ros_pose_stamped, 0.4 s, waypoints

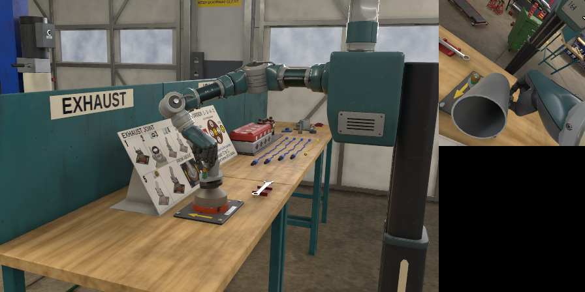R 498 -51 165, 3 -10 -99, -100 -6 -2, 1, tips 9 35 123, 17 59 124, 6 43 65, -10 41 57, -21 40 52. Base. Camera -5 1110 491, 36 -91 -20, -93 -37 2
pose: {position: {x: 0.4976, y: -0.0506, z: 0.1646}, orientation: {x: 0.727, y: -0.685, z: 0.043, w: 0.027}}
gripper: {position: 0.0013}
thumb: {thumb_x: 0.0088, thumb_y: 0.0348, thumb_z: 0.1233}
index: {index_x: 0.0170, index_y: 0.0588, index_z: 0.1242}
middle: {middle_x: 0.0065, middle_y: 0.0435, middle_z: 0.0647}
ring: {ring_x: -0.0095, ring_y: 0.0410, ring_z: 0.0569}
little: {little_x: -0.0212, little_y: 0.0403, little_z: 0.0520}
base: {forward: 0.0000, left: 0.0000, turn_left: 0.000}

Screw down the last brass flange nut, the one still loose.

pose: {position: {x: 0.4981, y: -0.0493, z: 0.1641}, orientation: {x: 0.724, y: -0.688, z: 0.044, w: 0.026}}
gripper: {position: 0.0000}
thumb: {thumb_x: 0.0183, thumb_y: 0.0497, thumb_z: 0.1193}
index: {index_x: 0.0183, index_y: 0.0485, index_z: 0.1205}
middle: {middle_x: 0.0065, middle_y: 0.0453, middle_z: 0.0625}
ring: {ring_x: -0.0100, ring_y: 0.0432, ring_z: 0.0555}
little: {little_x: -0.0210, little_y: 0.0412, little_z: 0.0509}
base: {forward: 0.0001, left: 0.0001, turn_left: 0.000}
